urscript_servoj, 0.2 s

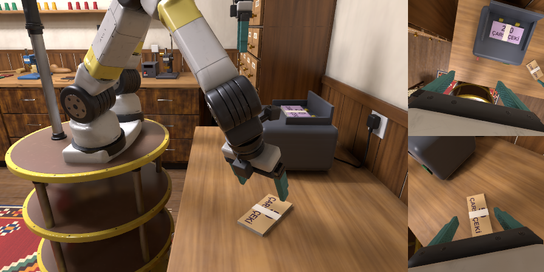R joints 17 35 -32 95 49 62 -123, 583 -413 95, 32 40 -86, 78 -62 0, 94. L joints -18 18 0 76 -9 89 19, 565 54 369, 0 0 -100, 0 -100 0, 110. Camera 471 -956 439, -4 93 -38, 100 4 -1
servoj([0.2939, 0.6037, -0.5606, 1.6568, 0.8494, 1.0787, -2.1535]) # right
rq_move(37) # right
servoj([-0.3215, 0.3121, 0.0047, 1.3269, -0.1537, 1.5530, 0.3323]) # left
rq_move(0) # left

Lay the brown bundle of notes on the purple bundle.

servoj([0.3082, 0.6105, -0.5598, 1.6582, 0.8566, 1.0708, -2.1598]) # right
